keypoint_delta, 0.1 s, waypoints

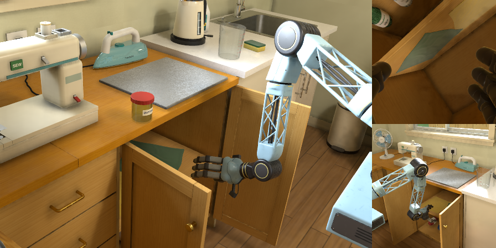R 164 930 1345, -71 49 51, -70 -60 -40, 115, tips 0 -73 176, 30 65 178, 0 65 178, -30 65 178. Camera 1499, 4 47 88, 100 -8 0

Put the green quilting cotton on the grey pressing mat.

R494524506480491492509483518t500506500i500492500m500492500r500492500
